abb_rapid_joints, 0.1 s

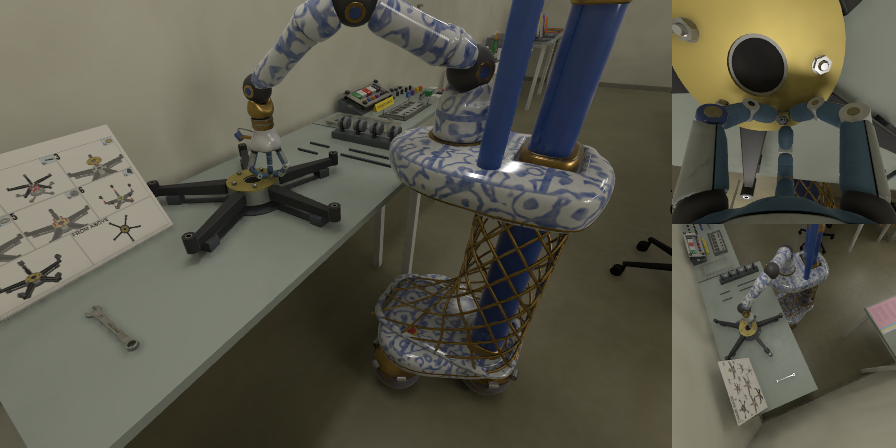R joints -56 58 -36 85 40 50 114, 508 297 855, 0 0 -100, -29 -96 0, 19, tips 0 -18 132, 16 7 132, -14 11 132. Torso joints 577. Base. Camera -194 916 1296, 50 -66 -56, -81 -58 -3
MoveAbsJ [-56.3,57.9,-35.6,84.7,39.7,50.2,114.3], vmax, fine, tool0;
g_MoveTo 19.0;
Set_thumb [0.0,-17.5,132.1];
Set_index [15.7,6.9,132.4];
Set_middle [-14.2,10.7,131.9];
Set_torso [577.1];
Set_base [0.0,0.0,0.0];

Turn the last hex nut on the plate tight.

MoveAbsJ [-53.0,56.0,-29.8,84.9,33.3,47.9,90.8], vmax, fine, tool0;
g_MoveTo 19.5;
Set_thumb [0.0,-18.1,132.1];
Set_index [16.6,7.4,132.5];
Set_middle [-15.4,10.0,132.0];
Set_base [0.0,0.1,0.0];
